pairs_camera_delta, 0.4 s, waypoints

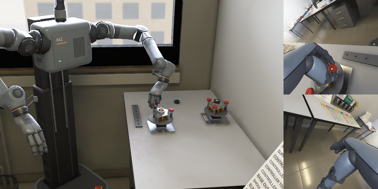R -440 210 1316, -1 92 40, 71 29 -64, 96, tips 17 -13 122, 29 106 123, 6 107 125, -18 107 121. L 73 60 1786, 0 92 39, 55 -33 77, 19, tips 18 -30 123, 25 -66 125, 6 -64 124, -14 -43 56. Base. Camera 883, 1 -92 -40

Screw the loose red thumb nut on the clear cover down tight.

R: position x=+0 y=+0 z=+0 thumb thumb_x=+0 thumb_y=+0 thumb_z=+0 index index_x=+0 index_y=+0 index_z=+0 | L: position x=-1 y=+0 z=-1 rotation rx=-0.4 ry=+45.4 rz=+19.9 grip=-15 thumb thumb_x=+0 thumb_y=-11 thumb_z=-3 index index_x=-1 index_y=+7 index_z=-1 middle middle_x=+0 middle_y=+4 middle_z=-1 ring ring_x=+0 ring_y=+0 ring_z=+0 | base forward=+0 left=+0 turn_left=+0.0
